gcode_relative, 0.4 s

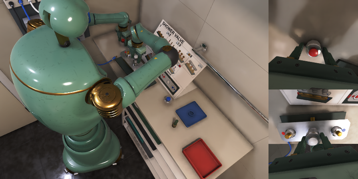R 475 9 927, 0 0 -100, 0 -100 0, 47. L 599 264 817, 0 0 -100, 0 -100 0, 64. Base. Camera -110 -510 1762, 42 36 -84, 71 -70 6

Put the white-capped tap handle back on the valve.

T1 G91 G1 X1.3 Y0.0 Z-7.0 A0.0 B0.0 C0.0 S37.1
